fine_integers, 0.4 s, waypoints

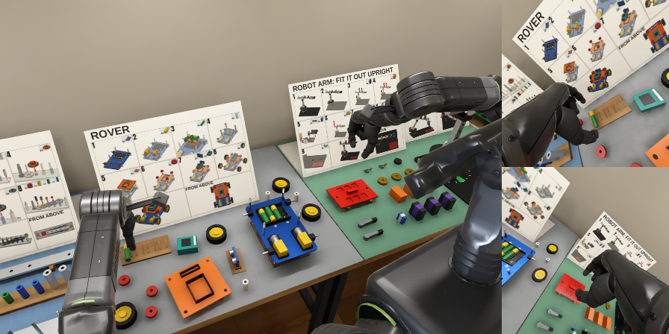R 424 -129 243, 0 0 -100, 99 -11 0, 18, tips 15 24 124, 15 70 125, 7 43 74, -10 40 66, -21 39 59. L 560 430 99, 0 0 -100, -99 16 0, 41, tips 15 -8 124, 15 -85 125, 6 -44 74, -10 -40 66, -22 -39 59. Base. Camera -50 439 758, 67 -37 -64, -48 -88 0
42407,-12923,24269,23394,20962,30,1801,1485,2353,12413,1482,6958,12540,673,4348,7420,-980,4013,6579,-2140,3863,5944,55954,42951,9908,-20367,23914,-21,4145,1486,-799,12399,1460,-8533,12506,639,-4355,7425,-987,-4014,6590,-2156,-3931,5926,0,0,0

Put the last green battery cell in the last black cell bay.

42413,-12940,24263,23397,20961,23,1851,1463,2279,12402,1470,6975,12537,646,4344,7444,-982,4022,6552,-2116,3880,5977,58099,45219,5136,-20372,23904,-18,4165,1484,-722,12438,1449,-8588,12481,634,-4327,7485,-987,-4019,6637,-2135,-3858,6011,0,0,-3
